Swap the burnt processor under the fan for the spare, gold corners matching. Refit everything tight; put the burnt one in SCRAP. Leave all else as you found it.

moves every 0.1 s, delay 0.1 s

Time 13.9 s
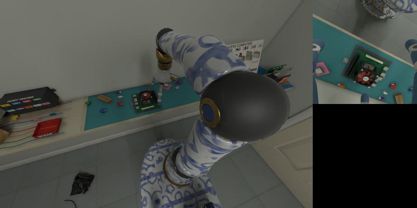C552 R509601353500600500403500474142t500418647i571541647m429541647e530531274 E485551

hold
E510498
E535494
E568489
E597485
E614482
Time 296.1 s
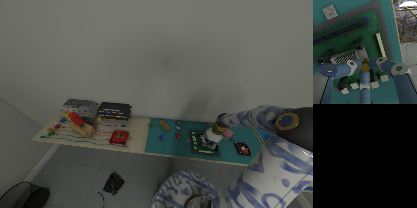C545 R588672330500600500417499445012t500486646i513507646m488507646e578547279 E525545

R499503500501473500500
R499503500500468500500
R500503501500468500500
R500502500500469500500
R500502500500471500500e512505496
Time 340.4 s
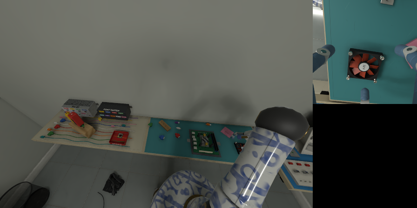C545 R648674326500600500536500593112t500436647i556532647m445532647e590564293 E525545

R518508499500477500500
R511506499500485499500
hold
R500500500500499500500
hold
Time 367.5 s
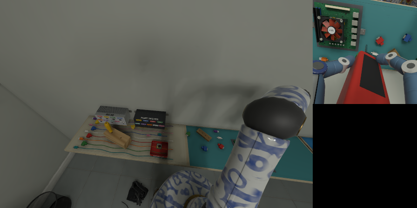C545 R638631328500600499412500548041t500473645i527514645m476514645e567549288 E525545

R547505498
R537504498
R523502499
R509500500
R501498501
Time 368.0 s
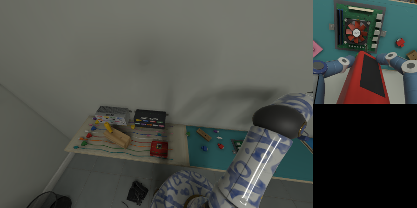C545 R658635327499600499413500549041t500473645i527514645m476514645e584561294 E525545

hold
hold
R500501501
R500503503
R500505503
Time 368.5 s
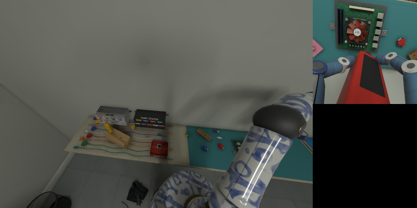C545 R658635328500600500413500549041t500473645i527514645m476514645e584561294 E525545

R500505501
R499506499
R499507499
R499507500
R499506500t500525487i461482474
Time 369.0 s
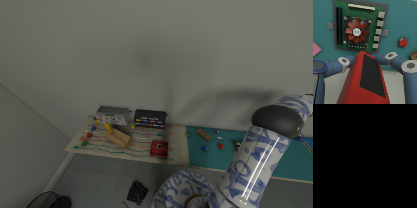C545 R658638328500600500413500549040t500473645i527514645m476514645e585562295 E525545

hold
R500506500
hold
hold
R497507499500500500500
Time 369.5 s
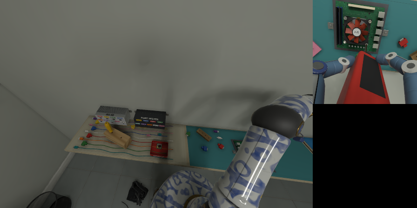C545 R658639328500600500413500549040t500473645i527514645m476514645e585562295 E525545

R495507499
hold
R498507500
R499508500
hold
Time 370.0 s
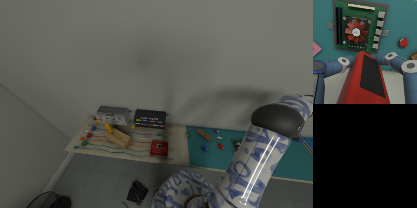C545 R657639327502600501413501549040t500473645i526514645m475513645e583560294 E525545

R498508500
hold
Rt500526486i464480477m535481476
R499508500
hold
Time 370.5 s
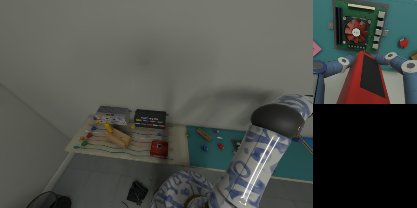C545 R657639327502600501413501549040t500473644i526514645m475512645e583560294 E525545

hold
hold
hold
hold
hold
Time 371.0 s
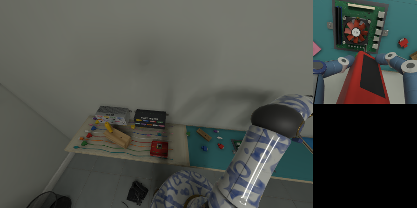C545 R657639327501600501413501549040t500473644i526513645m475512645e583560294 E525545

hold
hold
hold
hold
hold
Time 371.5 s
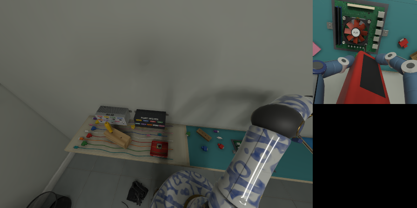C545 R657640327501600501413501548040t500473644i526513645m475512645e583560294 E525545

hold
hold
hold
Ri461484476m532480478
Rt500526487i458487475m529477479
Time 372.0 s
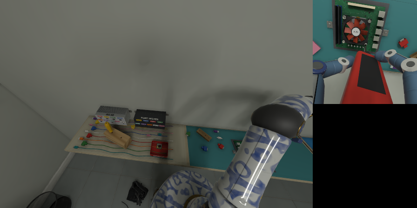C545 R657640328502600501412501547040t500473644i532509645m481517644e583560294 E525545

R500504499
R501501499i455489474m526475479
R502498500
R502496500499500501500i455490474m526474479
R502495500499497501500i455491475m525473479
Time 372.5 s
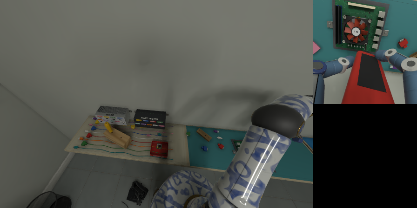C545 R657639328501600501411501546040t500474644i531509645m481516644e583561294 E525545

R502495500499494501500e503504502
R502494501500493500500
R503492501500495500500i455489473m527473478
R503489500
R502486500500502499500i461481476m533480477
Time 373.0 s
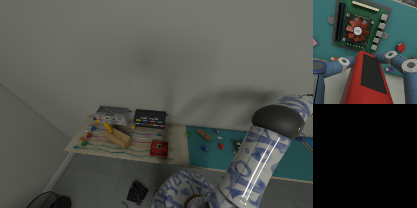C545 R657639328499600499406499535040t500474644i528513646m477514645e584562294 E525545

R504483499501505499500
R515480497501506499500
R526485495500506500500
R534494497500507500500
R534496497500506500500
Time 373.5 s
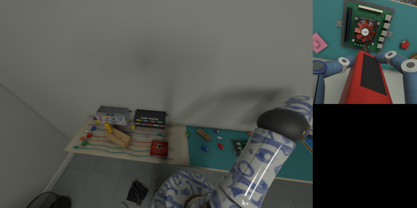C545 R666633327500600500410500543040t500473645i528512646m477514645e590565293 E525545

R525499496500504500500
R517503497500503499500
R508502499
R502500499
hold
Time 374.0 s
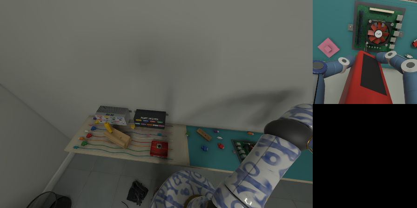C545 R676634326500600500412500548040t500473645i528512646m477514645e602575292 E525545

hold
R498502501
R496505501
R497506501
R499505500
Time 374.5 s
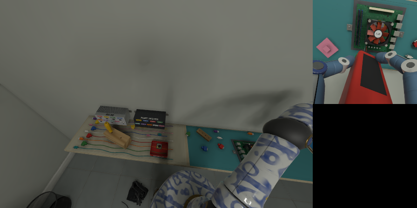C545 R675636326500600500412500548040t500473645i528512646m477514645e601574292 E525545

R500506500
R499507500
R499506500
R499506500
R500506500
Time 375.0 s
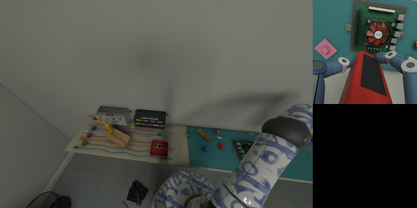C545 R675639326501600500412501548040t500473644i528512646m477514645e600574293 E525545

R500506500
hold
hold
R499507500
R499507499
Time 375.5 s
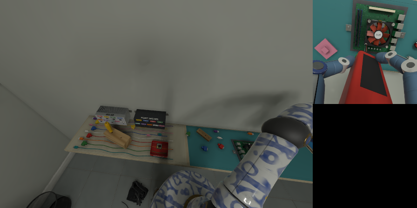C545 R675639326501600500412501548040t500473644i528512646m477514645e600573293 E525545

R499507499
hold
R500508499
hold
R500508500
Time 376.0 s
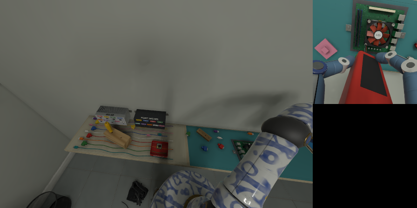C545 R675639326501600500412501548040t500473644i528512646m477514645e599573293 E525545

R500509500
Ri463481477m534481477
hold
hold
hold
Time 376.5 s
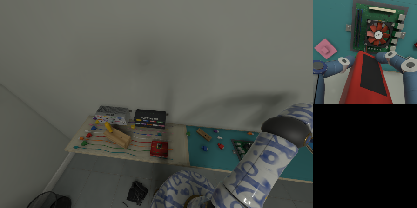C545 R675639326501600500412501548040t500473644i528512646m477514645e599573293 E525545

hold
hold
hold
hold
hold
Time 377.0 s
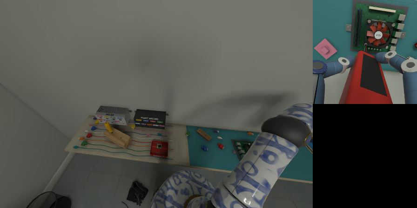C545 R675639326501600500412501548040t500473644i528512646m477514645e599573293 E525545

hold
hold
hold
hold
hold
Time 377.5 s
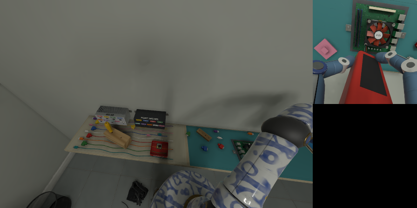C545 R675639326501600500412501548040t500473644i529512646m478514645e599573293 E525545

Ri461483476
hold
hold
R500502500499502502500i458486476m529477478
R501499500499502502500i456488476m527475479
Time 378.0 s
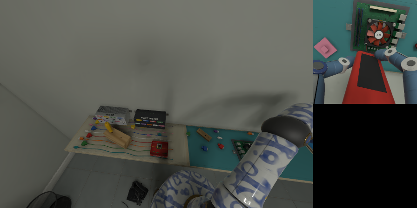C545 R674639326501600501412501547040t500474644i533507645m483518644e599573293 E525545

R501497499499500502500i455490476m525474479
R500496499499497501500i454491475m524473479
R500496499499495501500
R500495500499493501500
R500493500500495500500e501502502
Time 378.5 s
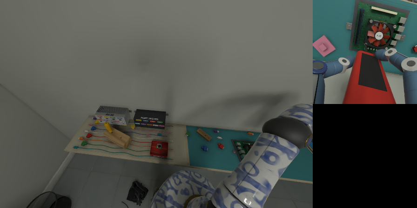C545 R674639326500600500408500540040t500474644i532509646m481516645e600573292 E525545

R500490500500498500500
R500487500500501500500
R500484498501504500500i459484476m531479477
R497481486501506499500
R496479473500507499500
